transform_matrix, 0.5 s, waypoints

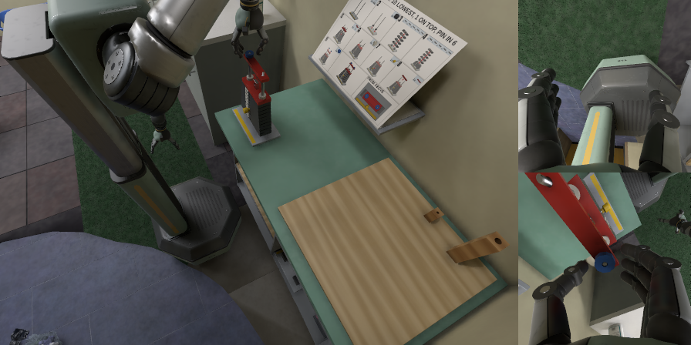R 432 92 1157, -1 0 -100, -88 47 1, 47, tips 0 -33 145, 23 31 146, 0 31 147, -23 30 146. L -21 365 470, -17 -12 -98, 96 -25 -13, 126, tips 0 76 145, 23 -74 147, 0 -74 147, -23 -74 147. Base. Camera 103 -677 1701, 23 46 -86, 91 -42 2
right matrix: -0.469 -0.883 -0.013 0.432 -0.883 0.469 0.003 0.092 0.003 0.013 -1.000 1.157; gripper: 0.047; thumb: 0.000 -0.033 0.145; index: 0.023 0.031 0.146; middle: 0.000 0.031 0.147; ring: -0.023 0.030 0.146
left matrix: 0.227 0.959 -0.169 -0.021 0.961 -0.249 -0.123 0.365 -0.160 -0.134 -0.978 0.470; gripper: 0.126; thumb: 0.000 0.076 0.145; index: 0.023 -0.074 0.147; middle: 0.000 -0.074 0.147; ring: -0.023 -0.074 0.147
base: 0.000 0.000 0.000

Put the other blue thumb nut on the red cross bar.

right matrix: -0.469 -0.883 -0.013 0.432 -0.883 0.469 0.003 0.092 0.004 0.013 -1.000 1.179; gripper: 0.046; index: 0.023 0.030 0.146; middle: 0.000 0.032 0.146; ring: -0.023 0.031 0.147
left matrix: 0.227 0.959 -0.168 -0.021 0.961 -0.249 -0.124 0.365 -0.161 -0.134 -0.978 0.470
